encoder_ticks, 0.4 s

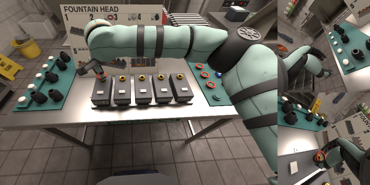R joints 114 27 -77 88 91 -77 77, 549 131 94, 0 -1 -100, 81 59 0, 34, tips 13 16 105, 18 62 106, 3 62 106. L joints 104 125 -84 118 105 -68 56, 462 483 142, 0 0 -100, -96 -26 0, 42, tips 12 -12 104, 18 -67 105, 4 -67 105. Torso joints 130. Base. Head -3 37. Camera 226 -3 404, 59 -5 -81, -6 -100 2
3340,2360,1177,3046,3083,1170,2925,34,13,16,105,18,62,106,3,62,106,3230,3472,1095,3396,3248,1274,2687,42,12,-12,104,18,-67,105,4,-67,105,130,0,0,2048,2010,2471

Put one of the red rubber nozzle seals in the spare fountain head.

3335,2359,1175,3047,3073,1175,2928,30,13,18,105,18,60,105,4,61,106,3230,3472,1094,3395,3249,1275,2686,42,12,-12,104,18,-67,105,4,-67,105,130,0,0,2048,2010,2471
